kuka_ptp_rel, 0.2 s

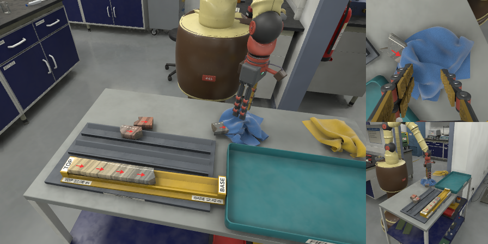R joints -17 0 62 89 0 29 139, 467 137 97, 0 0 -100, -85 52 0, 50. Torso joints 271. Base. Camera 1110 5 583, -74 -9 -67, -15 99 3

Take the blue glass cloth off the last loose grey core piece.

PTP_REL {A1 -0.38, A2 0.58, A3 0.09, A4 0.01, A5 -0.13, A6 -0.70, A7 14.87}
